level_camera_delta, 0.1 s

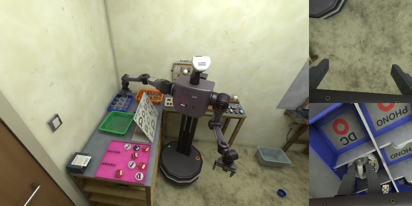R -370 983 1470, -19 98 11, -52 0 -86, 18. L 510 1037 549, 0 100 0, 89 0 -46, 110. Base. Camera 1818, 0 59 81, 100 0 0

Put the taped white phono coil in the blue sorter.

R501499500500500500500 L500500500500500500500 B500500500
